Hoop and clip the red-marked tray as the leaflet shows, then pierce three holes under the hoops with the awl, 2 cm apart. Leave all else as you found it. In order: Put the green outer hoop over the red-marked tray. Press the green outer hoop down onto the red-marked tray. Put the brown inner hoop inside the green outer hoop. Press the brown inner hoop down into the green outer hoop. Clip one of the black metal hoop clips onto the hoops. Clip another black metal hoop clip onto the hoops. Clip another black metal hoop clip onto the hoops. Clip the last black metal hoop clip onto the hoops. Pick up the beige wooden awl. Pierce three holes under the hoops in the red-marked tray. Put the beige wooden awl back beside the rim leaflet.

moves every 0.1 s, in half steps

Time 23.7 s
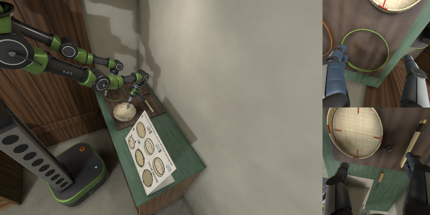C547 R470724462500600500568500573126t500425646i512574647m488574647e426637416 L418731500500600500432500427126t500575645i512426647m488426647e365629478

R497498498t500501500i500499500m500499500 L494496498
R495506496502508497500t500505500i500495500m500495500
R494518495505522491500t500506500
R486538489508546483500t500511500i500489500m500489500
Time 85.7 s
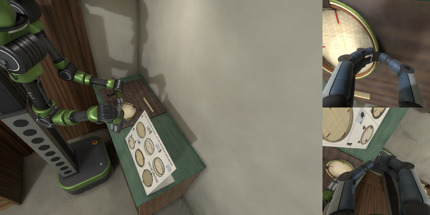C547 R456700383500600500459500409013t500485645i512515647m488515647e368673379 L434750480507599488449514585009t500513644i512487645m488488645e355671473

L496488501
L496484501
L498482499t500477489i500521490
hold
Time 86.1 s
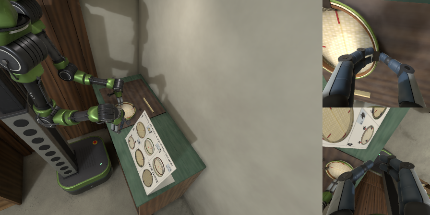C547 R456700383500600499459500409013t500485645i512515647m488515647e368674378 L434748480507599488449514585009t500514644i512487645m488488645e354671473

hold
L497496501
hold
hold
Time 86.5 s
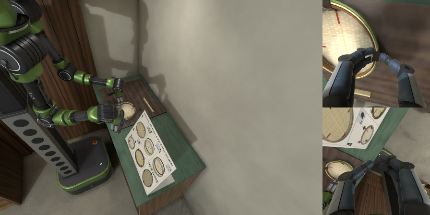C547 R456700383500600500459500409013t500485645i512515647m488515647e368673379 L434747481507599488449514585009t500514644i512487645m488488645e354671473

hold
L498498499
hold
L498504499
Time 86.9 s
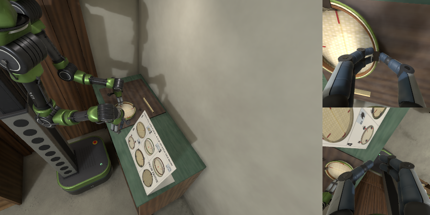C547 R456700383500600500459500409013t500485645i512515647m488515647e368673379 L434747480507599488449514585009t500514644i512487645m488488645e354671473

L498510499t500483492i500516493m500517492
L498510499t500494498i500506498m500506498
R499500504t500499500 L497508501t500501500i500499500m500499500
R502504518500492500500 Lt500502500i500498500m500498500
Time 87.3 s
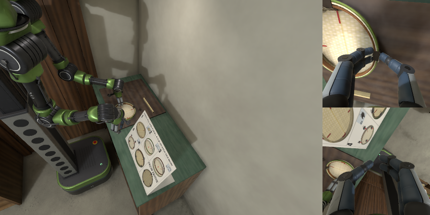C547 R456700384500600500459500409013t500484645i512515647m488515647e368673379 L434749480507599488449514585013t500515644i512485646m488486646e355671473

R506508536500480500500t500498500i500502500m500502500 L497496501t500503500i500497500m500497500
R515516571500460500500 L497472501t500503500i500497500
R525522602499442502500t500497500i500503500m500503500 L497444501498500499500
R530530628499428502500 L498418506489500494500m500497500
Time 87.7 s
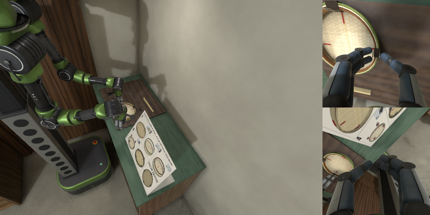C547 R459703395500600499481499402018t500482645i512517647m488517647e373674377 L434744481507599488449514585018t500518644i512482646m488484646e354671473

R532534639499422502500t500497500i500503500m500503500 L498400512479498486500t500502500i500498500m500497500
R533534644499420502500 L501380522463496478500t500502501m500497500
R533534644499418502500t500497500i500503500m500504500 L499370527455494471500t500502501i500498500
R531534643499418502500 L501382526457496472500t500502501m500498501
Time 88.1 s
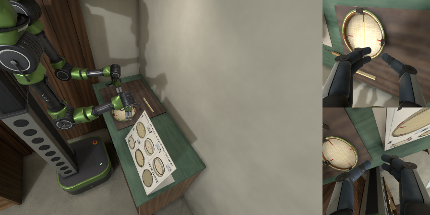C547 R465710418499600497527497404024t500479645i512520647m488520647e388674378 L434725483520593469450537579023t500520645i512480646m488481646e347673475

R531534643499418502500t500497500i500503500m500503500 L499410521465496479500
R534534642499420502500 L500446513479498486500
R534536642499420502500 L498474506
R536536643499420502500
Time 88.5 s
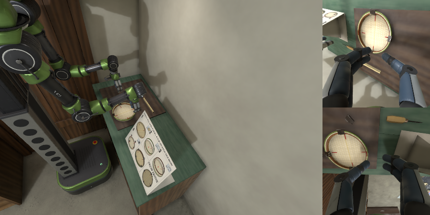C547 R471716442500600495567496426028t500477645i512522647m488522647e406671389 L435716485527587459453549573025t500521645i512480646m488479647e345673477

R534536642499418502500 L498496499498500499500
R532534639497420501500
R528530634498424499500
R520522609500438500500
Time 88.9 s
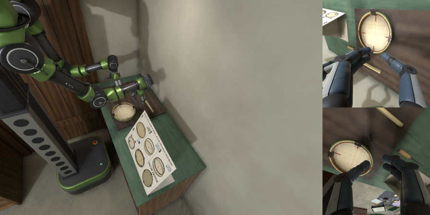C547 R477722465502600493593496463028t500477645i512522647m488522647e423660407 L435715485527587458453550573025t500521645i512480646m488479647e344673477

R514516578500456500500
R507508541500474500500
R502502518
hold
